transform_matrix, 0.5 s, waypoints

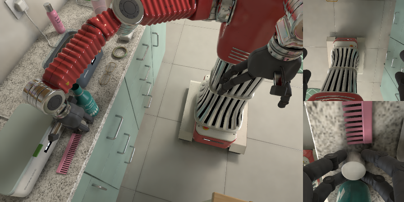R 600 -590 21, -9 0 -100, 0 -100 0, 19, tips 18 -16 147, 18 18 147, -18 18 147, -18 -18 147. L 463 -89 229, 0 0 -100, 0 -100 0, 126, tips 18 74 147, 18 -74 147, -18 -74 147, -18 74 147. Camera 788 -248 661, -47 -17 -87, -27 96 -4
right matrix: 0.996 0.001 -0.091 0.600 0.001 -1.000 0.001 -0.590 -0.091 -0.002 -0.996 0.021; gripper: 0.019; thumb: 0.018 -0.016 0.147; index: 0.018 0.018 0.147; middle: -0.018 0.018 0.147; ring: -0.018 -0.018 0.147
left matrix: 1.000 0.000 -0.002 0.463 0.000 -1.000 0.001 -0.089 -0.002 -0.001 -1.000 0.229; gripper: 0.126; thumb: 0.018 0.074 0.147; index: 0.018 -0.074 0.147; middle: -0.018 -0.074 0.147; ring: -0.018 0.074 0.147

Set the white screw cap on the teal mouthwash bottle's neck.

right matrix: 0.996 0.001 -0.091 0.600 0.001 -1.000 0.001 -0.590 -0.091 -0.001 -0.996 0.021; gripper: 0.010; thumb: 0.018 -0.012 0.146; index: 0.018 0.015 0.146; middle: -0.018 0.017 0.147; ring: -0.018 -0.010 0.147
